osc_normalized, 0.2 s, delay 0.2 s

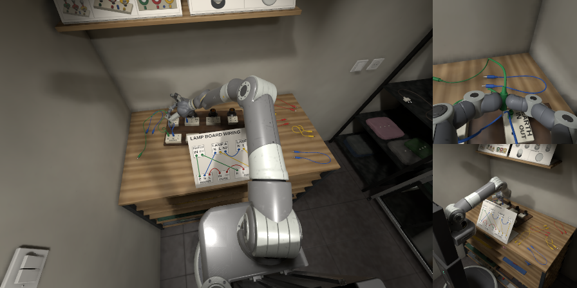R 784 312 141, 25 85 -47, 96 -28 0, 4, tips 0 -16 158, 30 126 156, 0 11 160, -30 126 156. Base. Head -9 55. Camera 12 145 876, 56 -9 -82, -16 -99 0

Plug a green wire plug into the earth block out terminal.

[0.010, -0.009, -0.131, 0.000, 0.000, 0.000, 1.00, 0.000, 0.000, 0.000, 0.000, 0.000, 0.000, 0.000, 0.000, 0.000, 0.000, 0.000, 0.000, 0.000, 0.000, 0.000, 0.000, 0.000]
